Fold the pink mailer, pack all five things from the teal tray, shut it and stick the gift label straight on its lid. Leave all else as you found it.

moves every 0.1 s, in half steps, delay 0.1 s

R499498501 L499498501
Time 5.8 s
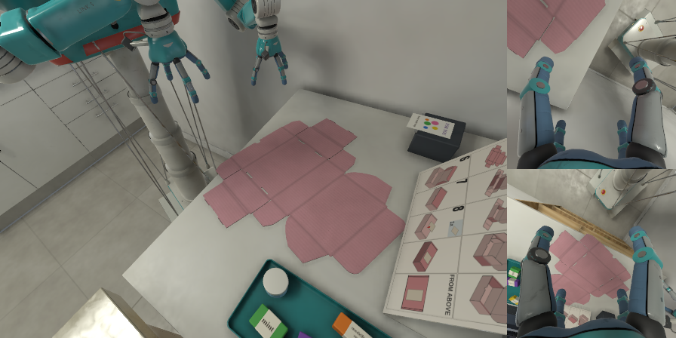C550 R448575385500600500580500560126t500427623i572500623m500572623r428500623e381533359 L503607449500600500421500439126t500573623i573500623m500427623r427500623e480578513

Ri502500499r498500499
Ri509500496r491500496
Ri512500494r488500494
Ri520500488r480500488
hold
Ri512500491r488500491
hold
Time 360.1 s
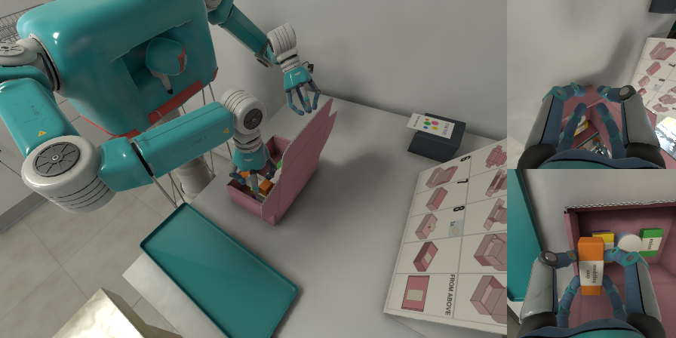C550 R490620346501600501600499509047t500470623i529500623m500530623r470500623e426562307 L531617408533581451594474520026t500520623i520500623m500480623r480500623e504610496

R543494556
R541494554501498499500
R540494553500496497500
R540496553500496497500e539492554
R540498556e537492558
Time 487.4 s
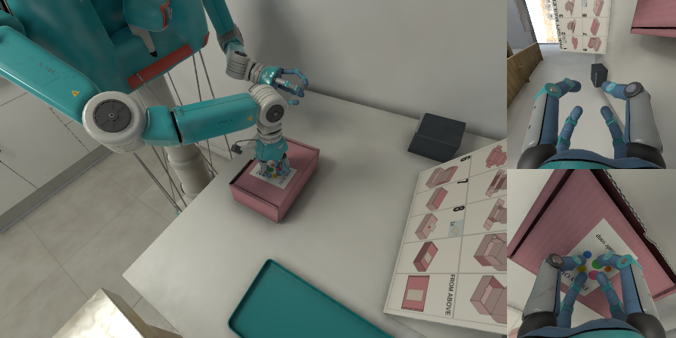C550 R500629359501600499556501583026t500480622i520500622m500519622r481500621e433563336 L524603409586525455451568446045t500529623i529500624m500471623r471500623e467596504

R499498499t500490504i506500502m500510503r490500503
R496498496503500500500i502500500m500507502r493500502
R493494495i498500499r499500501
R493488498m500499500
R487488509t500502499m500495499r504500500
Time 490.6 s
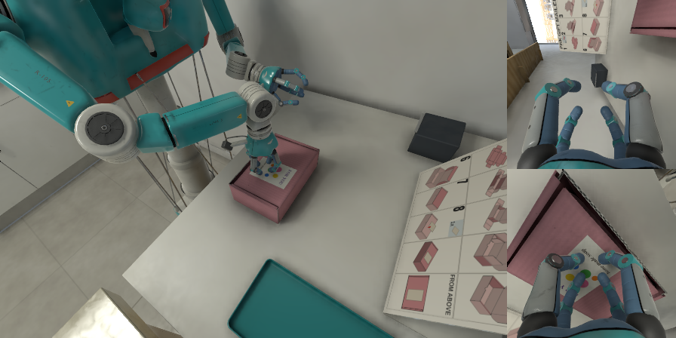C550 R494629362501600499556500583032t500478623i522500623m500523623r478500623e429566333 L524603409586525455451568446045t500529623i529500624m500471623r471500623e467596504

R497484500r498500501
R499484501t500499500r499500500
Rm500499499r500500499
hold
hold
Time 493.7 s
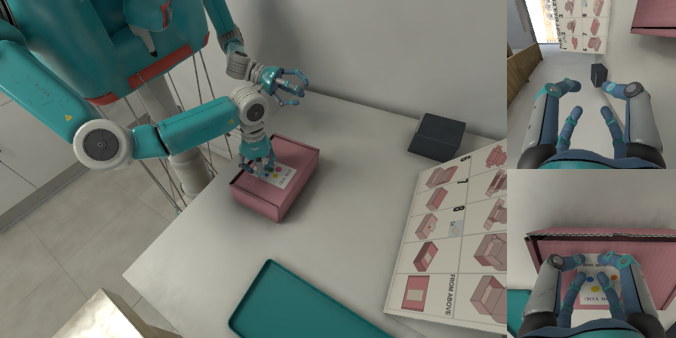C550 R490629361502600499598499519028t500479623i521500623m500520623r479500623e423573334 L524603409586525455451568446045t500529623i529500624m500471623r471500623e467596504

hold
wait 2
R500512503
R501512507
R502510509m500502501
R504510510t500501500
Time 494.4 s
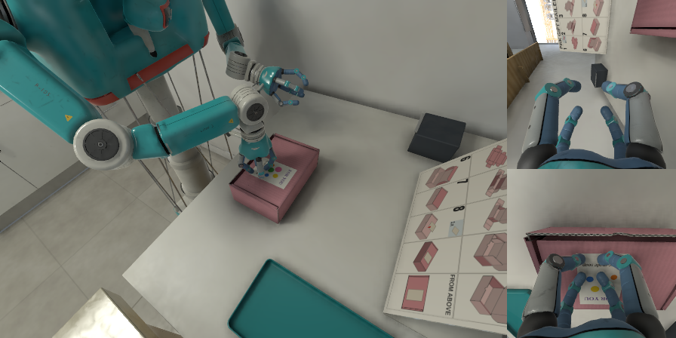C550 R491629361502600498598499519028t500479623i520500623m500520623r480500623e423573334 L524603409586525455451568446045t500529623i529500624m500471623r471500623e467596504

R504510510r499500501
hold
Ri502500501m500504502
hold
Rm500505502
R504510510i503500501
R506508516
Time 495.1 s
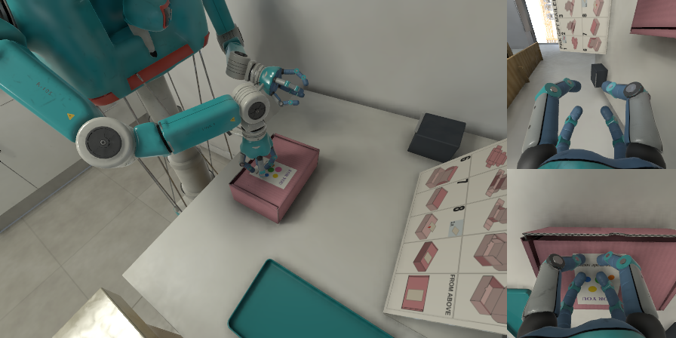C550 R491629362501600498598499519027t500479623i519500623m500519622r479500623e424572335 L524603409586525455451568446045t500529623i529500624m500471623r471500623e467596504

R509508519m500506502r499500502
R508508517
R508508517i503500502
R508508517
R509510516m500505502
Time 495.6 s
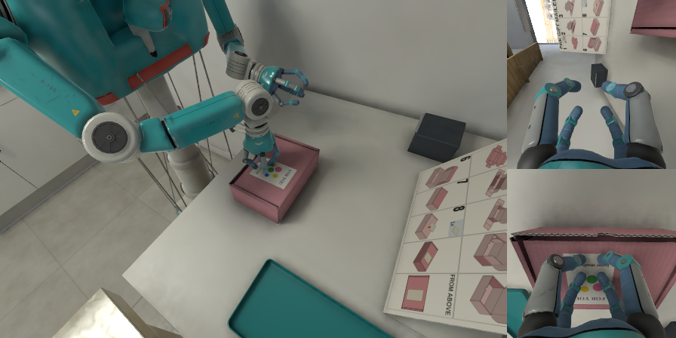C550 R494629365502600498598499519028t500480623i520500623m500521623r479500623e427572338 L524603409586525455451568446045t500529623i529500624m500471623r471500623e467596504

R509510516i503500501
R511508509
R514508498i504500501
R517508492
R516508488
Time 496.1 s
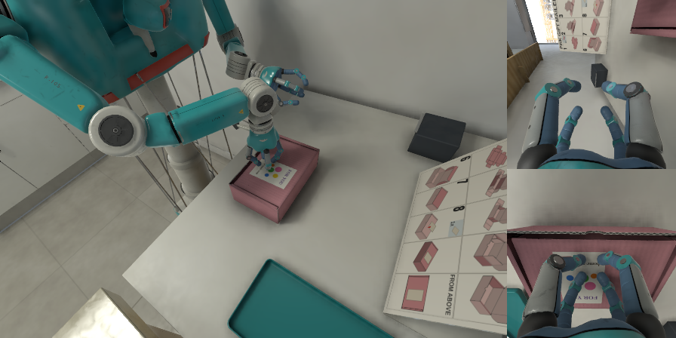C550 R497629367502600498598499519028t500480623i521500623m500521623r482500623e429570340 L524603409586525455451568446045t500529623i529500624m500471623r471500623e467596504

R515510487
R515510487r495500502
R515508487t500499500r494500502
R516510485i501500501
R515510484i500500501r493500502
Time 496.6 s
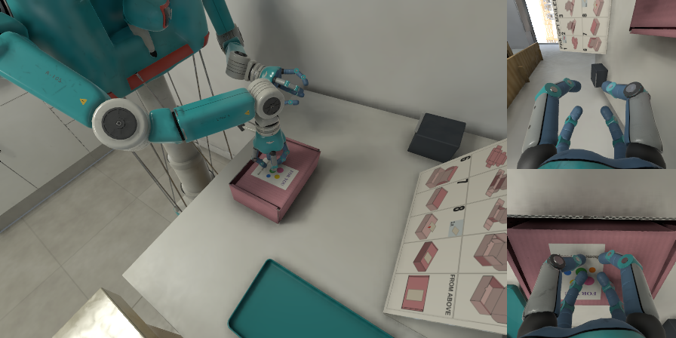C550 R500629365502600499598498519028t500480623i523500623m500521623r482500623e431568342 L524603410586525455451568446045t500529623i529500624m500471623r471500623e467596504

R515510484i499500501r493500502
R515510484r493500502
R515510484m500505503r493500502
R516510482i498500500r493500502
R515510484r493500502
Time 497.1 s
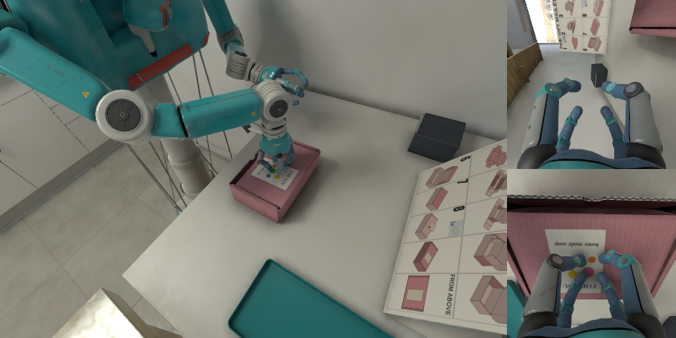C550 R504629362502600499598498519029t500479623i522500624m500521623r480500623e434565343 L524603410586525455451568446045t500529623i529500624m500471623r471500623e467596504

R515512484i498500500
R515510484m500507502
R514510482m500508502
R512510484i499500500m500509502
R505510482m500509503r493500502
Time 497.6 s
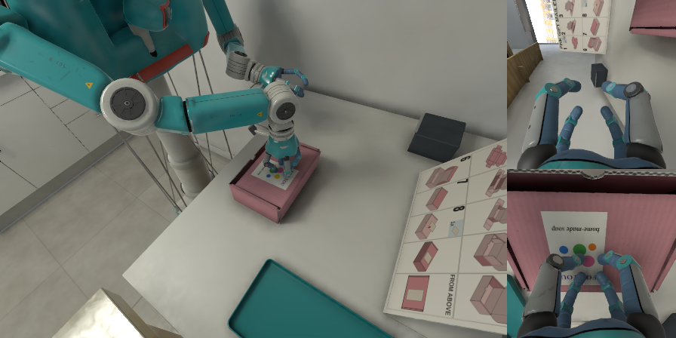C550 R509629359502600499598498519027t500479623i521500623m500519623r480500623e438561347 L524603410586525455451568446045t500529623i529500624m500471623r471500623e467596504

R495510480
R490510477
R485512478r494500502
R485512478
R484512477i501500500m500504502r496500502
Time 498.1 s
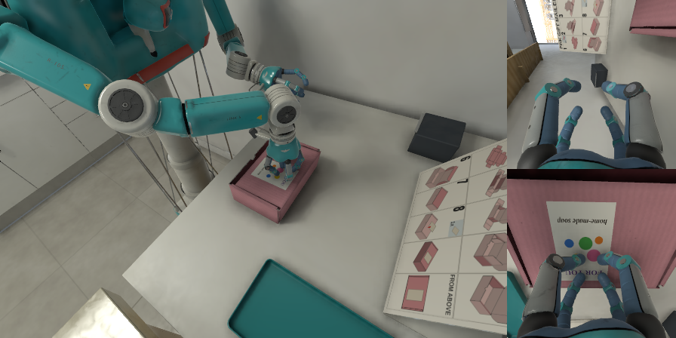C550 R508629357503600499598497520031t500479623i520500623m500524624r477500623e437562344 L524603409586525455451568446045t500529623i529500624m500471623r471500623e467596504

R484512477m500502502
R483512475m500500501r497500502
R481514477m500499501r498500502
R481514479m500498501
R479512486m500496500r498500501
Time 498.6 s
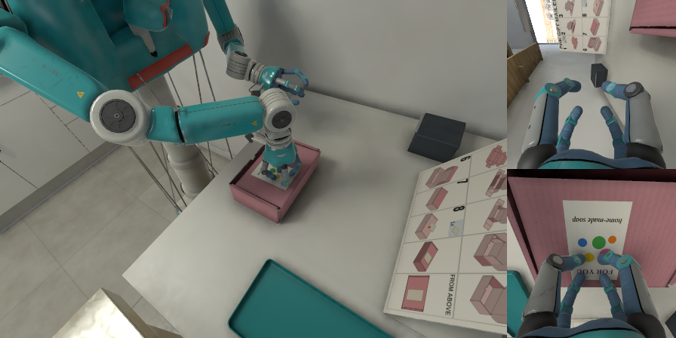C550 R506628353504600499598497520034t500479623i521500623m500526624r478500624e434564340 L524603410586525455451568446045t500529623i529500624m500471623r471500623e467596504

R478512496m500495500
R476514503500502506500m500493499r498500500
R477512507m500492499r499500500
R476512509m500492499
R477512510m500493499r501500500
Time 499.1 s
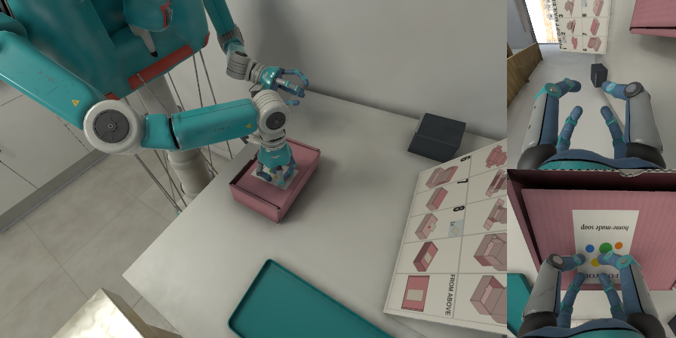C550 R502629353503600498598497519030t500479623i521500623m500523624r477500624e430567336 L525603409586525455451568446045t500529623i529500624m500471623r471500623e467596504

R477510510
R477510510m500497499r501500500
R478510512r501500500
R478510512m500501500r501500501
R480510510m500502500r501500501
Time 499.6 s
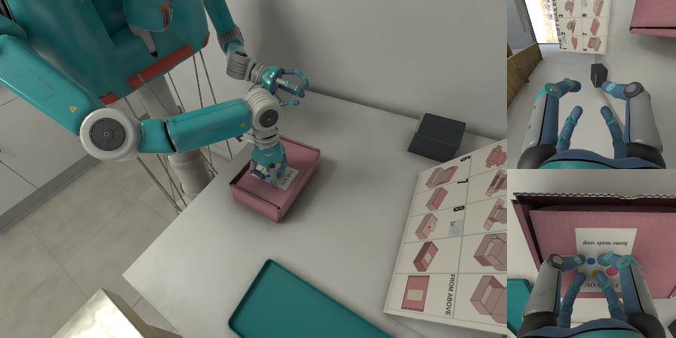C550 R498629355502600498598498519024t500479623i520500623m500517623r478500623e428569335 L525603409586525455451568446045t500529623i529500624m500471623r471500623e467596504

R480510510m500503500r501500501
R478510512
R478510512m500503501
Rt500499501i502500501
Rm500502501
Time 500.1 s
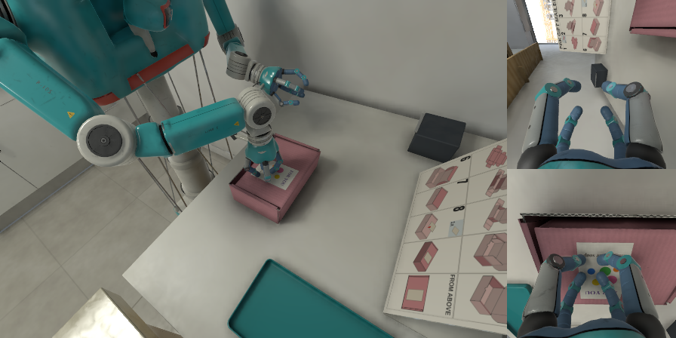C550 R494629357502600498598498519026t500480623i520500623m500519622r480500623e425571335 L525603409586525455451568446045t500529623i529500624m500471623r471500623e467596504

Rm500502501
Rr500500502
R500498500500500500500t500498501i503500501r499500502
R497496503m500503501
R494494503501500501500t500499500i501500500m500501500
R496484501t500500499i499500500r499500500
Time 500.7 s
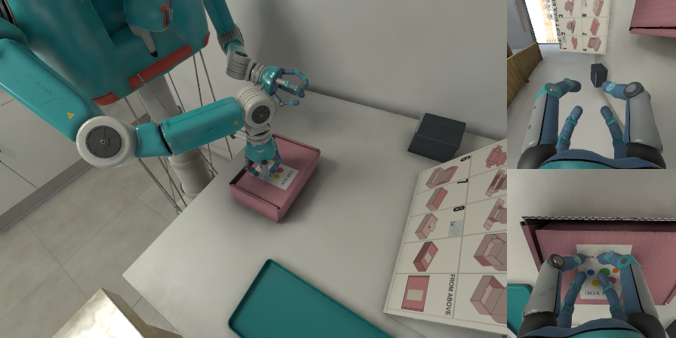C550 R494629358502600498598498519030t500479624i522500624m500522623r480500624e425572334 L525603409586526455451568446045t500529623i529500624m500471623r471500623e467596504

R501476499m500499500
Rt500501500m500499500r500500499
R500492500r500500499
hold
hold
R513496494497500497500
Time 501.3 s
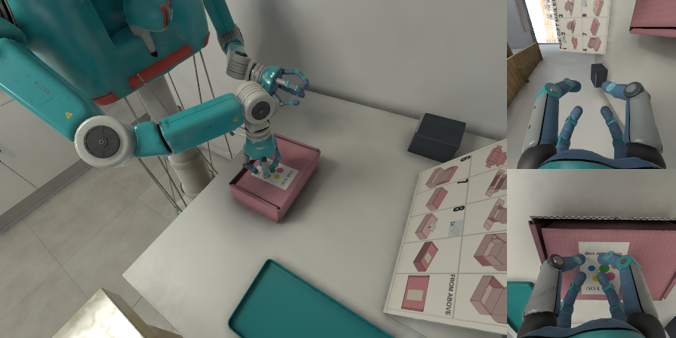C550 R494626357501600499598499519028t500479623i521500623m500521623r479500623e425571334 L525603409586525455451568446045t500529623i529500624m500471623r471500623e467596504

R529494487495500491500
R540492482492500488500
R544494476491500487500
R545492478492500485500
R545492478492500485500
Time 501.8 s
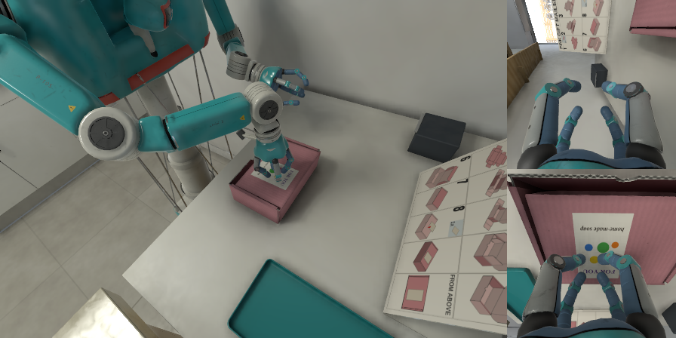C550 R503625353510599493598491519028t500479623i521500623m500521623r479500623e428568335 L525603409586525455451568446045t500529623i529500624m500471623r471500623e467596504

R545492478489500485500
R545492478489500485500
R545496478491500487500
R542500478491500487500
R526506484
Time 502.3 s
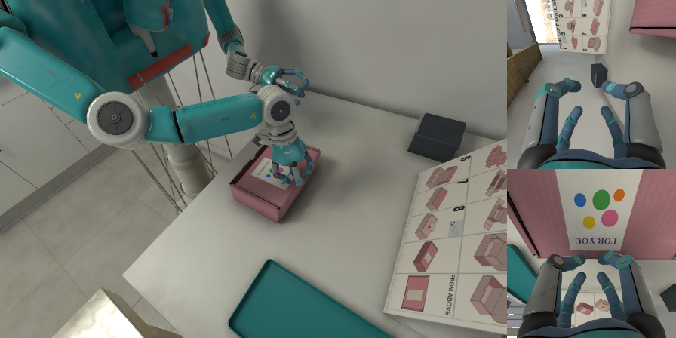C550 R517625345524596483596480521028t500479623i521500623m500521623r479500623e435562339 L525603409586526455451568446045t500529623i529500624m500471623r471500623e467596504

R509512495499500496500
R501508499
hold
hold
hold
R497500500
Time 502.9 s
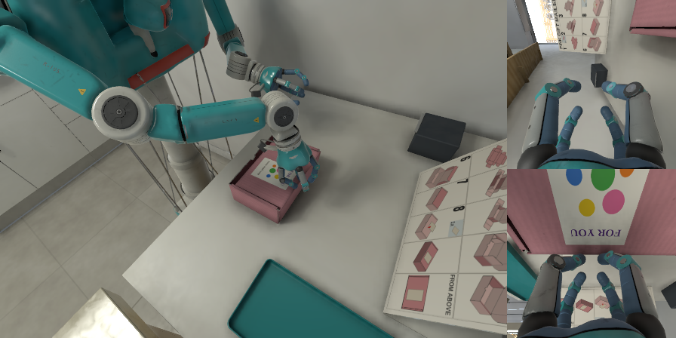C550 R519627345526595483595478521028t500479623i521500623m500521623r479500623e435562341 L525603409586526455451568446045t500529623i529500624m500471623r471500623e467596504

R497506500
R499510501
R499512501
R499512501
R496512501t500496501
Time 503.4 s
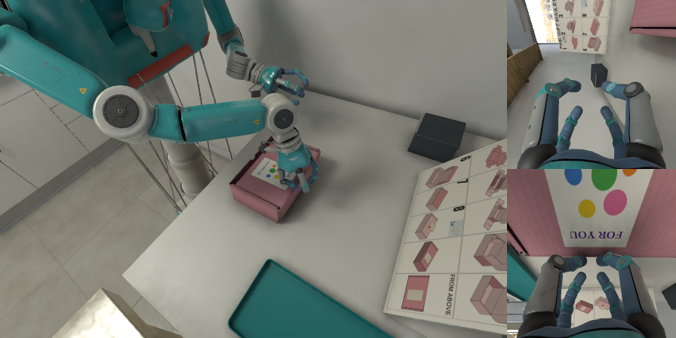C550 R519628344526595483595478521026t500482622i518500622m500521623r479500623e435563341 L524603409586525455451568446045t500529623i529500624m500471623r471500623e467596504

R496514501i503500501
R496516501t500495502i504500502
Ri505500502
R493516504t500494503i506500503
R491516505t500493503i507500503
R488516505t500492503i508500503
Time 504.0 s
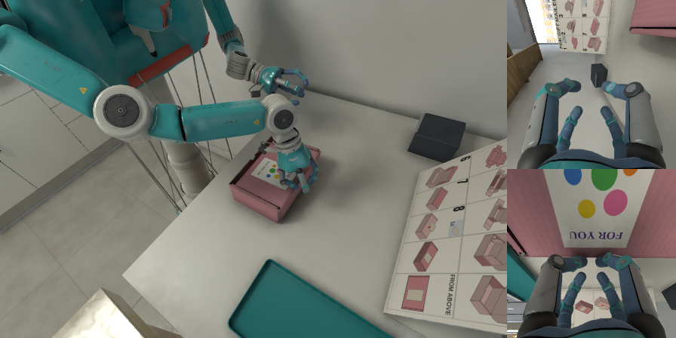C550 R519628345526595483595477521025t500483621i517500621m500521623r479500623e435563341 L524603409586525455451568446045t500529623i529500624m500471623r471500623e467596504

R487518506t500491504i509500504
R485518508t500490504i510500504
R485518508
R487518506t500489504i511500504
R488518505t500488504i512500504
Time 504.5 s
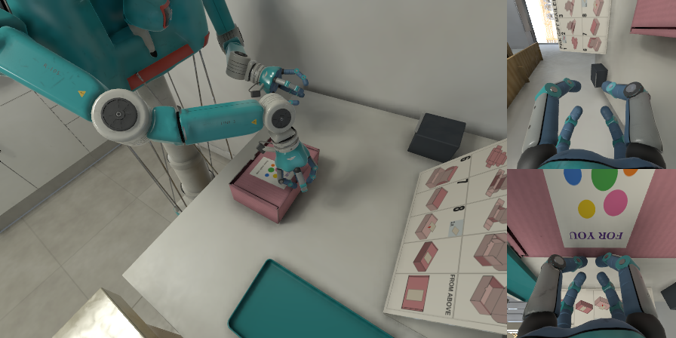C550 R518628345527595482595477521025t500483622i517500622m500521623r479500623e434564340 L524603409586525455451568446045t500529623i529500624m500471623r471500623e467596504

Rt500487505i513500505
Ri514500505
Rt500486505
Rt500485505i515500505
Ri516500505
R493512504t500484505i517500505 Lt500508500i508500500m500491500r492500500
R493502501t500484505i517500505 Lt500509500i509500500r491500500
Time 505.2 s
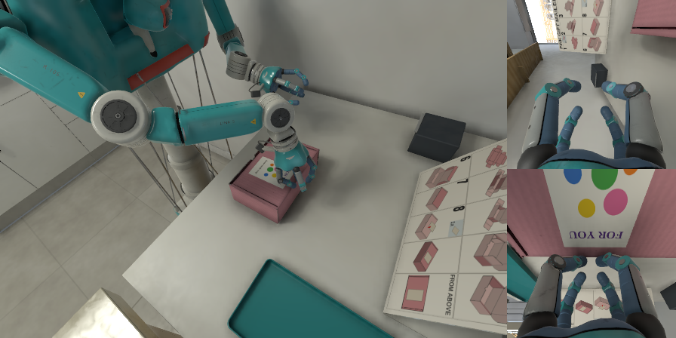C550 R518628346526595483595477521025t500482622i517500622m500521623r479500623e434564340 L524603409586525455451568446045t500529623i529500624m500471623r471500623e467596504

R492486500t500483505i518500505 Lt500507500i507500500r493500500
R489466499 Lt500511500i512500499m500488500r488500500
R485444498t500488501i512500501m500503500r497500500 Lt500506500i507500499m500494500r494500500
R476426489t500502498i498500498 Lt500513500i513500500m500487500r487500500
R459428478500500497500t500504497i496500497m500508500r492500500 Lt500505500i505500500m500495500r495500500
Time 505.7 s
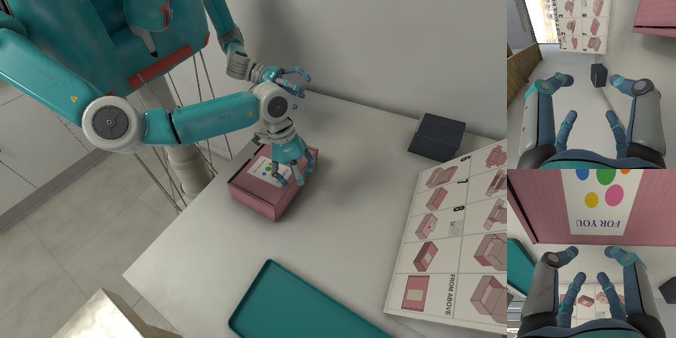C550 R515619345526595483595478521044t500464627i535500627m500522623r478500623e432564336 L525603409586525455451568446072t500543623i543500623m500458623r458500623e467596504

R438444470t500505497i495500497m500508500r493500500 Lt500511500i512500500m500488500r488500500
R425458468499500496500t500500498i500500498m500509500r492500500 Lt500505500i506500500m500494500r494500500
R424460467500500494500t500494499i506500499m500510500r490500500 Lt500512500i513500500m500487500r487500500
R425460465t500495500i506500500m500507500r493500500 Lt500517500i518500500m500482500r482500500
R424460467500500497500t500489500i512500500m500512500r488500500 Lt500519500i519500500m500481500r481500500
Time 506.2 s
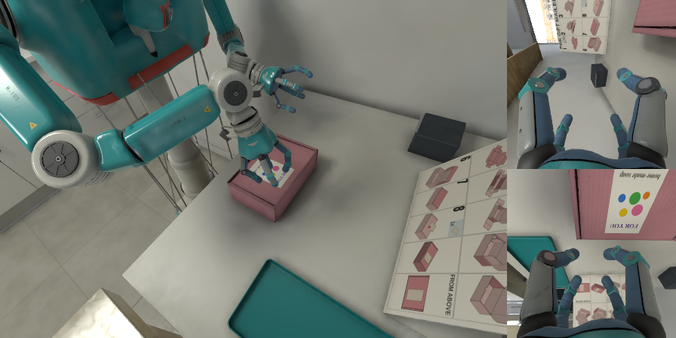C550 R498606337530594483594474521054t500466623i533500624m500533623r467500623e418567320 L525603409586525455451568446100t500557624i556500624m500444624r444500624e467596504

R424460467499500496500t500495500i506500500m500506500r494500500 Lt500512499r487500499
R422462468499500496500t500488500i512500500m500512500r488500500e430494453 Lt500506499
R424464467500500497500t500496500i505500500m500505500r495500500 Lt500501500
R424464464500500497500t500489500i512500500m500512500r488500500
R424464464500500497500t500495500i505500500m500505500r494500500
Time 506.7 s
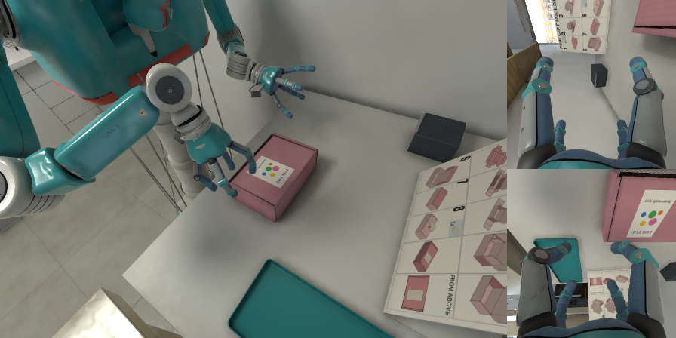C550 R477596327533593482593471521077t500455624i545500624m500545624r456500624e399567307 L525603409586525455451568446126t500573623i573500623m500427623r427500623e467596504

R424462467502500496500t500488500i512500500m500512500r487500500
R424462467500500494500t500494499i506500499m500506499r494500499
R421462467t500488499i513500499m500513499r487500499
R433468472500500497500t500495499i506500499m500506499r494500499
R456478481t500488500i512500500m500512500r487500500
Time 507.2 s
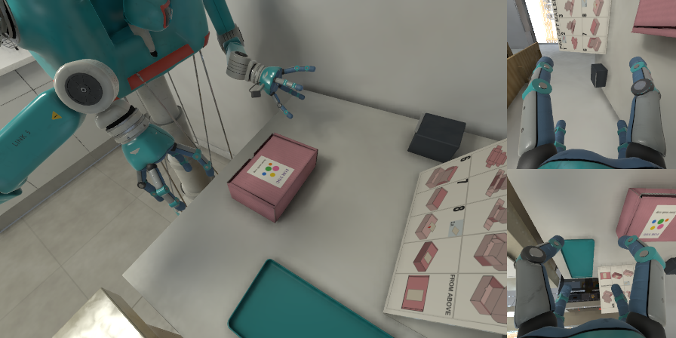C550 R454586317537591483592466521107t500440623i560500623m500560623r440500623e373561298 L524603409586525455451568446126t500573623i573500623m500427623r427500623e467596504

R475488490t500489501i513500500m500513500r487500500
R489494497500500500500t500491501
Rt500495500
hold
R501496501
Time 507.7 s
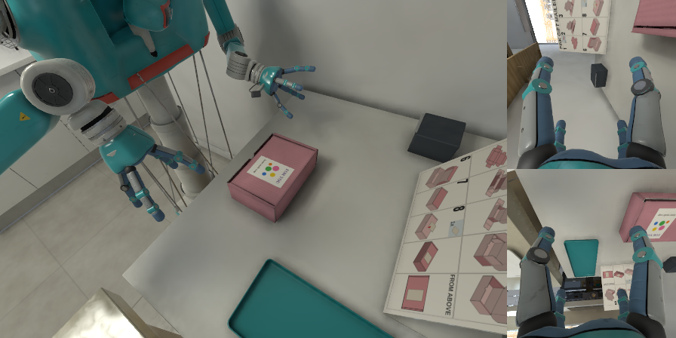C550 R451585316538591483592466521126t500428624i573500623m500573623r427500623e368560297 L525603409586525455451568446126t500573623i573500623m500427623r427500623e467596504

hold
hold
hold
hold
hold
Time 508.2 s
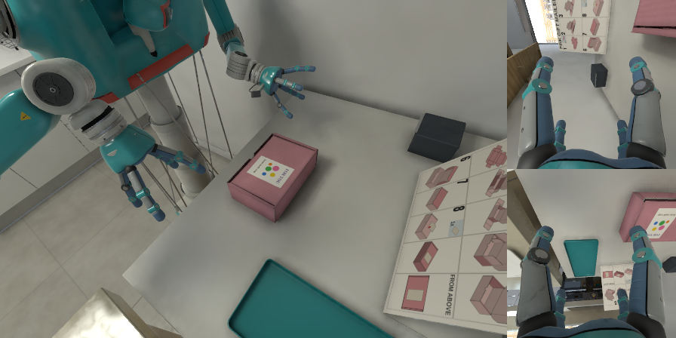C550 R451585316538591483592466521126t500428623i573500623m500573623r427500623e369560297 L525603409586525455451568446126t500573623i573500623m500427623r427500623e467596504

hold
hold
hold
hold
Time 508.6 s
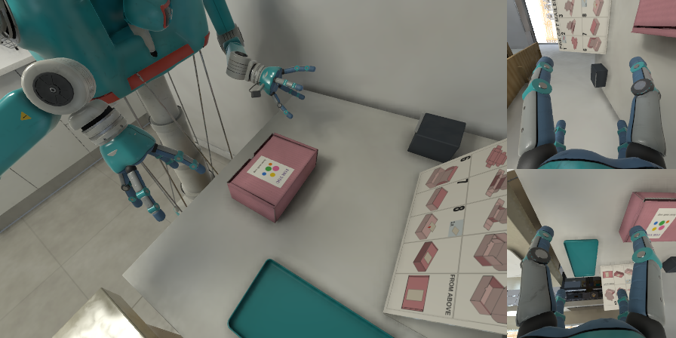C550 R451585316538591483592466521126t500428623i573500623m500573623r427500623e369560297 L525603409586525455451568446126t500573623i573500623m500427623r427500623e467596504

hold
hold
hold
hold
hold
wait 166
done
